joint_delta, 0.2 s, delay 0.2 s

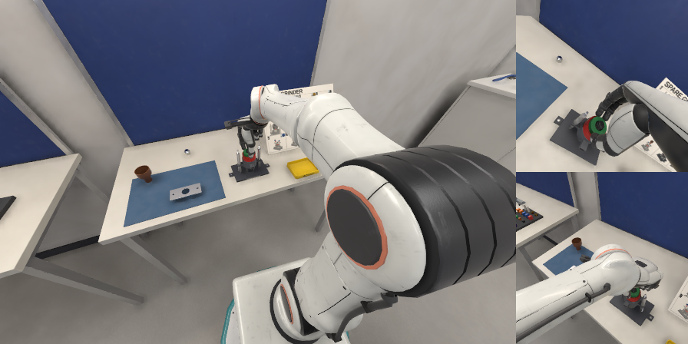R joints 0 -6 113 -5 42 -21, 599 31 129, 0 -1 -100, 99 10 0, 40, tips 21 35 177, 33 96 178, 9 97 178, -14 57 93, -30 55 84. Torso joints 364. Camera 19 136 592, 68 -17 -72, -25 -97 0

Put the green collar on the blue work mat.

R501500497499503499483t501520496i499490498m499490497r500500493l501502494
